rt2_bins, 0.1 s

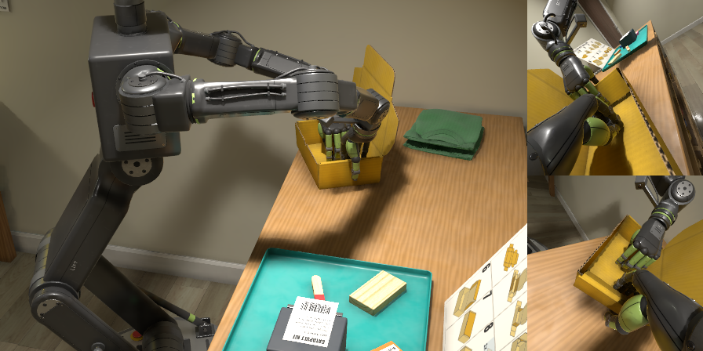R 523 -12 879, 0 -18 -98, -1 98 -18, 50, tips 16 25 124, 21 89 125, 4 90 125, -13 91 121, -28 93 108. L 502 113 855, 2 -28 -96, -5 96 -28, 0, tips 15 -51 121, 23 -53 126, 5 -51 124, -13 -51 122, -27 -53 110. Base. Camera 67 -1422 1732, 14 85 -50, 98 -17 -2

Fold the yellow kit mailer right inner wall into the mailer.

0 128 128 128 128 128 128 133 128 128 128 128 127 128 128 128 128 128 128 128 128 128 128 128 128 128 128 128 128 255 128 128 128 128 128 128 128 128 128 128 128 128 128 128 128 128 128 128
